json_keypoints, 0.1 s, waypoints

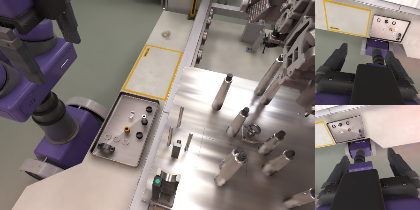R 454 -197 624, 0 0 -100, 0 -100 0, 94. L 468 241 563, 2 0 -100, 0 -100 0, 94. Camera 691 -403 852, -15 56 -81, 96 29 2
{"right": {"points": [454.5, -197.5, 744.1, 454.4, -140.4, 624.1, 454.4, -254.4, 624.0]}, "left": {"points": [465.0, 240.7, 683.2, 467.7, 183.6, 563.3, 467.8, 297.6, 563.1]}}

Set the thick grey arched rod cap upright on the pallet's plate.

{"right": {"points": [454.2, -197.6, 744.2, 454.2, -140.5, 624.2, 454.2, -254.5, 624.2]}, "left": {"points": [440.4, 215.9, 652.4, 454.5, 178.5, 533.3, 454.5, 252.5, 533.1]}}
